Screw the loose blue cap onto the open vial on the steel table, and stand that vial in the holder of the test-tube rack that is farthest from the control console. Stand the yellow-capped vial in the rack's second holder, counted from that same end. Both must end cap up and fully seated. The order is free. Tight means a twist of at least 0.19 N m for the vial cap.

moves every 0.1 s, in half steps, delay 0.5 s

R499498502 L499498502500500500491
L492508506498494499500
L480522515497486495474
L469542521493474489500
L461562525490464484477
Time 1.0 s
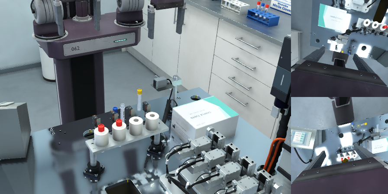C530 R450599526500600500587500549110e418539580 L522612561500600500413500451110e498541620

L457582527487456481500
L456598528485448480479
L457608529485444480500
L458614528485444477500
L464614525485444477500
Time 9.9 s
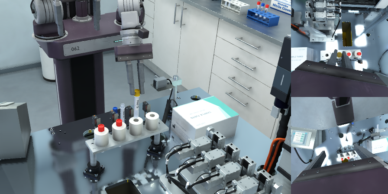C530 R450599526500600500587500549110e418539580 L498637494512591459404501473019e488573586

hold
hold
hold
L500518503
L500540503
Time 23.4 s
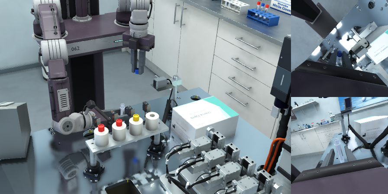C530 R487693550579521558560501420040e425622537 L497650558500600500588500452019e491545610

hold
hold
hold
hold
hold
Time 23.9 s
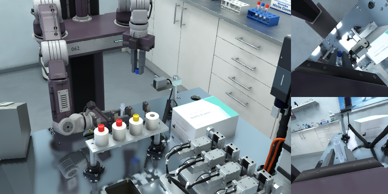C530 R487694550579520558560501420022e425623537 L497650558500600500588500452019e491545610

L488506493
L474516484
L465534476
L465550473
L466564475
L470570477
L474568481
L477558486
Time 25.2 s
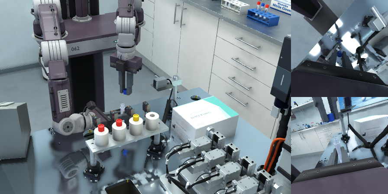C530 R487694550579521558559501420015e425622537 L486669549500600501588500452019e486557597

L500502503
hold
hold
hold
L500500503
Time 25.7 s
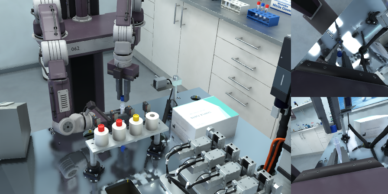C530 R487694550579521558560501420015e425622537 L484675547500600500588500452019e485562593

L499504502
L497508500
L497510500
L499510502
L500510503
L500510503
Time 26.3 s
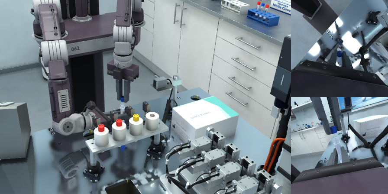C530 R487694550579521558560501420015e425622537 L484675547500600500588500452019e485562592

L500510503
L500510503
L500510503
L500512503
L500510503
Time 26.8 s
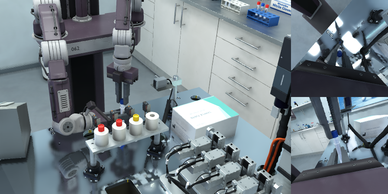C530 R487694550579521558560501420015e425622537 L483679547500600501588500452019e484564591

L500506503
L500502503
hold
hold
L500500503500518500500
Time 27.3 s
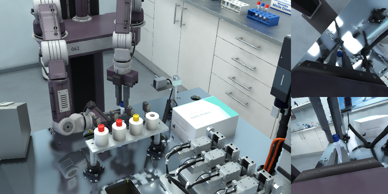C530 R487693550578521558560501420015e425622537 L483682547500600500588500452019e484566590

L500500503500560500500
L500500503500596500500
L500500503500612500500
L500500503500616500500
L500500503500616500500
L500500503500614500500
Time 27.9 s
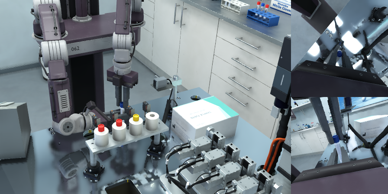C530 R487694550579520558559501420015e425623537 L483682547500600500582500443019e484566590

L500500503500614500500
L500500503500614500500
L500500503500614500500
L500500503500614500500
L500500503500614500500
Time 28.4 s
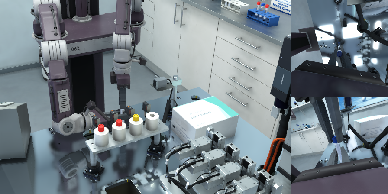C530 R487694550579520558560501420015e425623537 L483682547500600500505500400019e484566590

L500500503500614500500
L500500503500614500500
L500500503500614500500
L500500503500614500500
L500500503500614500500
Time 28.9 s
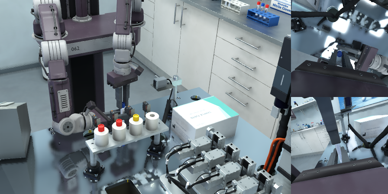C530 R487694550579521558560501420015e425622537 L483682547500600500417500445019e484566590

L500500503498614499500
L500500503498614499500
L500500503500614500500
L500500503500614500500
L500500503500614500500
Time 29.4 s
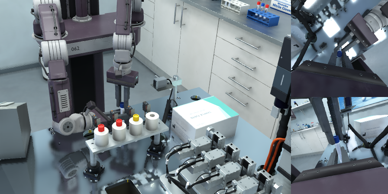C530 R487694550579521558560501420015e425622537 L483682547500600500415500553019e484567589

L500500503500614500500
L500500503500614500500
L500500503500614500500
L500500503500614500500
L500500503500598500515
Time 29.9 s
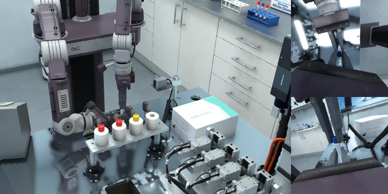C530 R487694550579521558560501420015e425622537 L483682547500600500504500600019e484566589

L500500503500554500510
L500500503500518500500
hold
hold
hold
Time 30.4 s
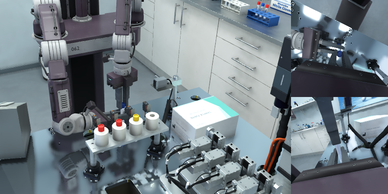C530 R487694550579520558560501420015e425623537 L483682547500600500588500548019e484567589

L500496503500482500500
L500494503500440500500
L502496501499404502500
L502498501500390500500
L500498503500390500500
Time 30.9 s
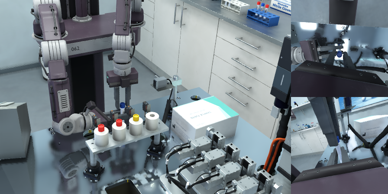C530 R487694550579521558559501420015e425622537 L483683547500600500594500534029e484567589

L500498503500390500500
L500498503500388500500
L500498503500388500500
L500498503500388500500
L500498503500388500500
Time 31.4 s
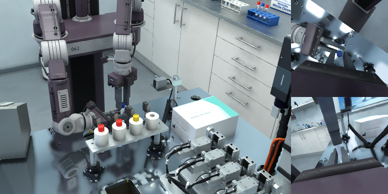C530 R487694550579521558560501420015e425622537 L483682547500600500551500586029e484566589

L500500503500388500500
L500500503500388500500
L500498503500390500500
L500498503500390500500
L500498503500388500500
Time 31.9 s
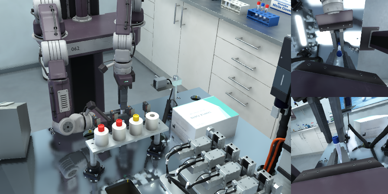C530 R487694550579521558560501420015e425622537 L483682547500600500462500593029e484566590

L502498501500388500500
L502498501500388500500
L500500503500388500500
L500500503500388500500
L499498502500390500500
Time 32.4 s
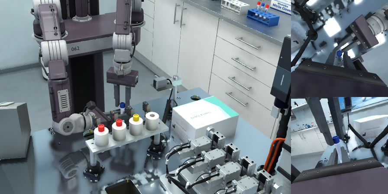C530 R487694550579521558560501420015e425622537 L483682547500600500400500506029e484566590

L500498503499390502500
L500498503497388500500
L500498503498388499500
L499498502500388500500
L500498503500388500500
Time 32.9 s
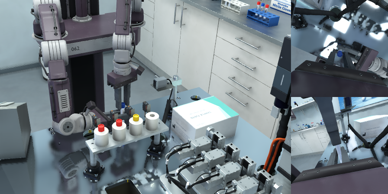C530 R487694550579521558560501420015e425622537 L483682547501600501443501418029e484567589

L502498501500388500500
L502498501500406500471
L500500503500448500500
hold
hold
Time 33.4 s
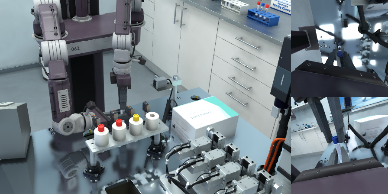C530 R487694550579521558560501420015e425622537 L483682547500600500540500408029e484566590

hold
hold
hold
L500500503
hold
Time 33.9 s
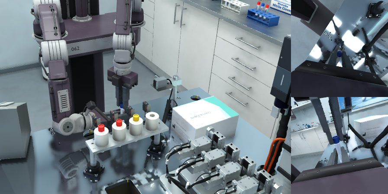C530 R487694550579520558560501420015e425623537 L483682547500600501581501442019e484566589

L500502503
hold
L500500503
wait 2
L500500503500514500500
L500502503500548500500
L500504503500578500500
L500504503500590500500
L500504503500592500500
L500504503500592500500
L500504503500592500500
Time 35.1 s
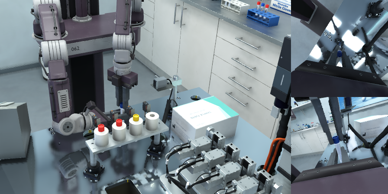C530 R487694550579521558560501420015e425623537 L483682547500600501576500435019e484567589

L500504503500592500500
L500504503500592500500
L500504503500592500500
L500504503502594501500
L500504503502596501500
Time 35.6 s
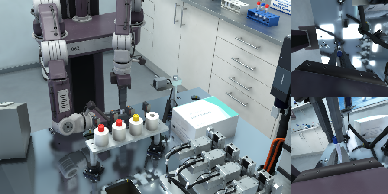C530 R487694550579520558559501420015e425623537 L483682547501600500514500401019e484567589

L500504503500592500500
L499504504500582500500
L499504504500572500500
R500496500500500500500 L502504504500562500500
L502504504500550500500
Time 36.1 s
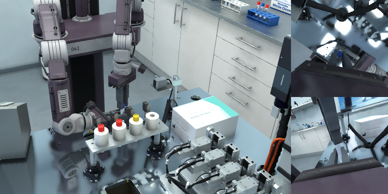C530 R487694550579521558559501420015e425623537 L483682547500600500429500429019e484567589

L501504506500538500500
R500498503 L501504506501526498500
L499504504501514498500
hold
L500504503
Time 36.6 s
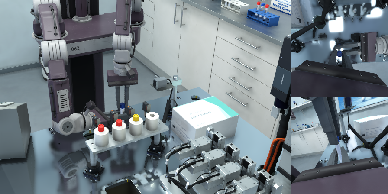C530 R487694550579521558559501419015e425622537 L483682547500600500401500483019e484567589

hold
L500498503500500500500
hold
hold
hold
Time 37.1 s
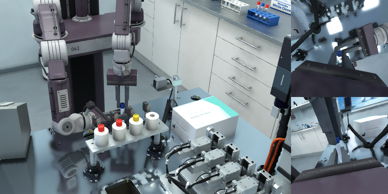C530 R487694549579520558559501419015e425622537 L483682547501600500400501502019e484567589

L500498503500502500517
hold
R500498503
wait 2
L500502500494500501500
L499504502489502501500
L500502503483504502500
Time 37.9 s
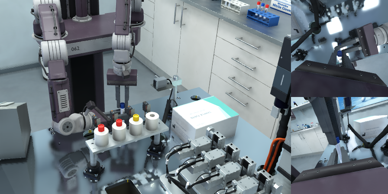C530 R487694549579520558559501419015e425622537 L483682547501600500400501501028e484567589

L502498501477502502500
L500496500475500502500
L500496500475500502500
L498496499479502503500
L500498500483500502500
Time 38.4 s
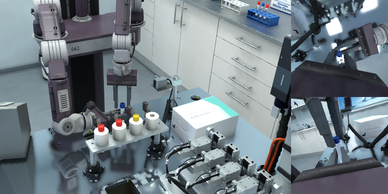C530 R487693550579520558559501420015e425622537 L483683547500600495400501503036e484565591

L508498499484498497500
L503496500486500498500
L496496502487502503500
L496498502489502504500
L499498502493500502500
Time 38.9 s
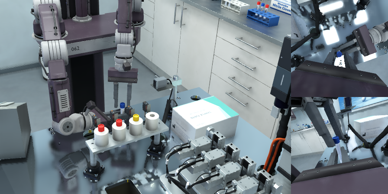C530 R487693550579520558559501420015e425622537 L483683546498597475400499504036e485561594

hold
L500498503
hold
L500498503499500502464
hold
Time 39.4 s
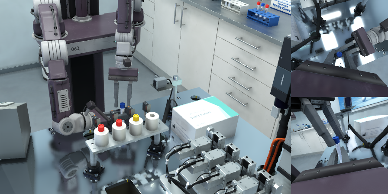C530 R487693550579521558559501420015e425622537 L483682546498593464400499504036e485560594

hold
hold
R499498502500500500529
hold
hold
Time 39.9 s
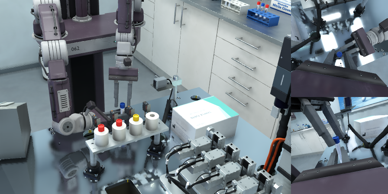C530 R487693550579521558559501420015e425622537 L483682546498593463400499504036e485560594

hold
hold
hold
hold
hold
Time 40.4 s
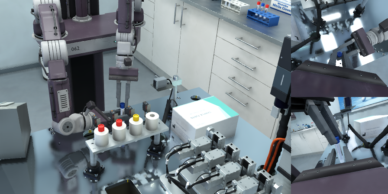C530 R487693549579520558559501420044e425622537 L483682546498593463400499504019e485560594

L499500502
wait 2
R488494493 L500478500
R476490485 L501456498
R473484483 L501442498500498500500
R476482485 L503448497500496500500
R479480488 L503470500
R486484491 L502490501500500500500
L502498501
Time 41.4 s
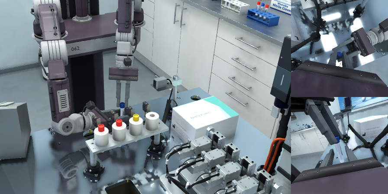C530 R485693548579520558559501420044e423622536 L483679545498593463400499504019e485557597

L502500501500500500500
hold
L500498503
R499498502 L502494501
R493496496 L503484500500498500500
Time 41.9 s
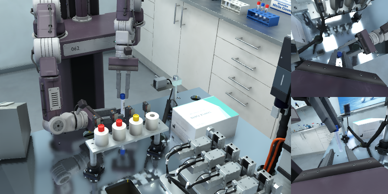C530 R480689545579521558559501419044e419619535 L484671545499593462400500502019e485552601

R488492493 L502474501
R486490491 L500468500500498500500
R484482492 L505448494502498501500
R481472489 L513424485502496501500
R485468490 L519406474500492503500
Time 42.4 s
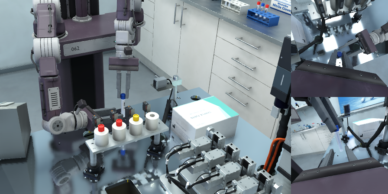C530 R479689544579520558559501420044e419619535 L484670544500593462400500501019e485552602

R493472496 L525402464500488500500
R497482500 L532404456500488500500
R499492502 L537408450498488499500
L540412442498486499500
R500498503 L544418438498486499500
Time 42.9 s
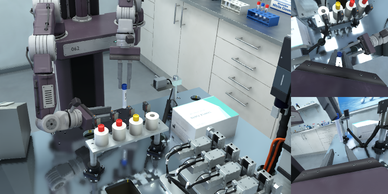C530 R475685541579521558559501419044e416617534 L486656542500593463400500498019e486547608

L546430432500486500500
L550442425498486499500
L552470419498486499500
L556502417498486499500
L549538429498488499500
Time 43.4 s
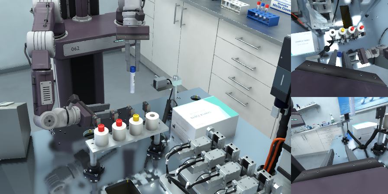C530 R474682540579521558559501419044e415613533 L494632528504593463401499487019e488544613

L537562450497492497500
L520558473
L512538489
L507522498
L504514501
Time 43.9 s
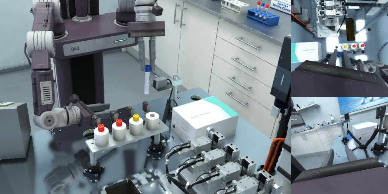C530 R474682540579521558559501419044e415613533 L508626507508593465403499475019e494561594

L502508501
L502504501
hold
hold
hold
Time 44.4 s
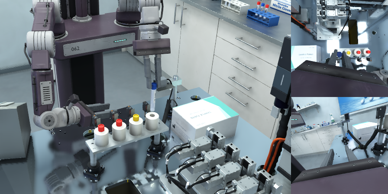C530 R474682540579520558559501419044e415613533 L511635502510593464404500474019e495567590

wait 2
L500504503
L500508503
L500510503
L500510503
L502510504
L502510504
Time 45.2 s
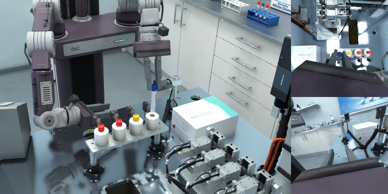C530 R474682540579520558559501420044e415613533 L511636502510593464404500473019e495567590

L500510503
L500508503
L500506503
hold
hold
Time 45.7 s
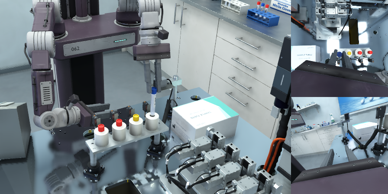C530 R474682540579520558559501420044e415613533 L511639502510593464404500473019e495568589

hold
hold
L500518503
L500540503
L500558503
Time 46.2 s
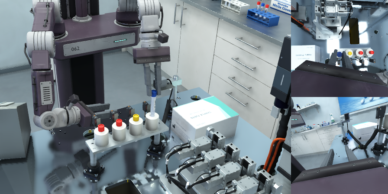C530 R474682540579520558559501420044e415613533 L511641502510593464404500473019e495568589

L502564504
L502560504
L500550503
L500532503
L499518504
L500506503
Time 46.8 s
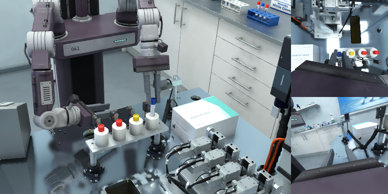C530 R474682540579520558559501420044e415613533 L511651502510593464404500474019e495570588

L500502503500500500517
hold
hold
hold
hold
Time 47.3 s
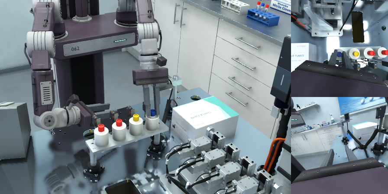C530 R474682540579520558559501420044e415613533 L511661502510593464404500473019e496574586

hold
L499482510499500502504
L499462517500500500512
L495438525500500500500
L490424531
L492422532
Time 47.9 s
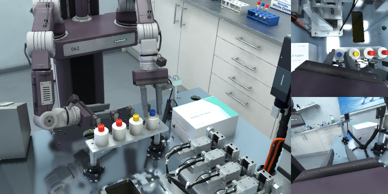C530 R474682540579520558559501420044e415613533 L511661502510593464404500473036e496575586

L493432530
L495452522
L498470514500500500505
L501484508
L501488506
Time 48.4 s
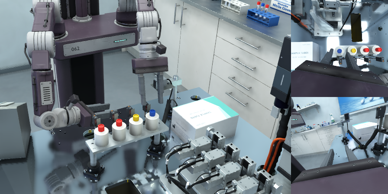C530 R474682540579520558559501420044e415613533 L510648507510593464404500473048e494563593

L499492504502500501497
hold
L502500504500500500500
hold
L500498503
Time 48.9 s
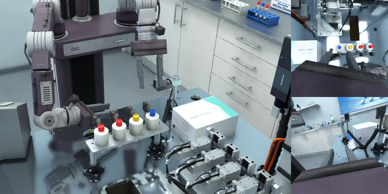C530 R474682540579520558559501420044e415613533 L509639511510593464404500473053e494558597

hold
hold
hold
hold
hold
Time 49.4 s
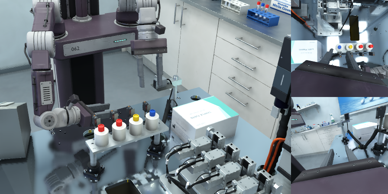C530 R474682540579520558559501420044e415613533 L509638511510593464404500473050e494558597

hold
hold
hold
hold
hold
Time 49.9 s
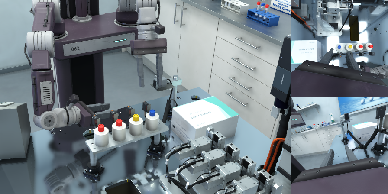C530 R474682540579520558559501420044e415613533 L509638511510593464404500473050e494558597

hold
hold
hold
hold
hold
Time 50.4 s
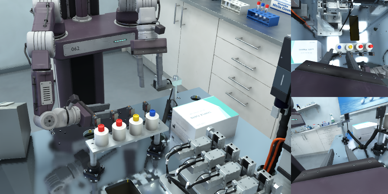C530 R474682540579520558559501420044e415613533 L509638511510593464404500473050e494558597

done
